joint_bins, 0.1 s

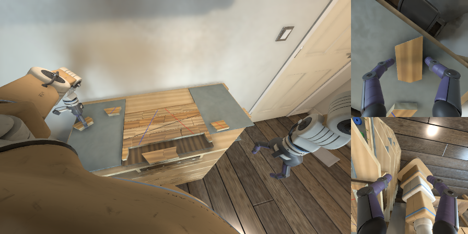R joints 102 27 -113 105 -70 5 -59, 376 -215 127, 0 1 -100, -71 -71 0, 79, tips 0 -48 146, 0 47 147. L joints 72 59 -132 24 -60 38 -38, 219 724 28, -20 6 -98, 27 96 0, 68, tips 0 43 146, 0 -42 146. Torso joints 602. Base. Camera 85 36 605, 57 27 -78, 43 -90 0

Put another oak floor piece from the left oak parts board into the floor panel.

128 128 128 128 128 128 128 159 128 128 128 128 128 128 126 128 129 127 128 128 127 138 128 128 128 128 128 128 129 128 128 128
